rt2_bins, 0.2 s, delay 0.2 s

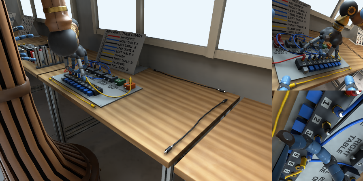R 305 53 79, 0 0 -100, 97 -25 0, 0, tips 0 -6 161, 121 0 174, 0 8 161, -130 0 170. L 122 297 244, 84 -55 2, -19 -26 95, 195, tips 0 110 179, 110 0 179, 0 -109 179, -109 0 179. Camera -220 -1006 505, 63 64 -44, 72 -70 0

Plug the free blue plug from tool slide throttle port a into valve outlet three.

0 128 128 127 128 128 128 255 128 128 128 128 128 128 128 128 128 128 128 128 128 128 128 128 128 128 0 128 128 128 128 128 128 128 128 128 128 128 128
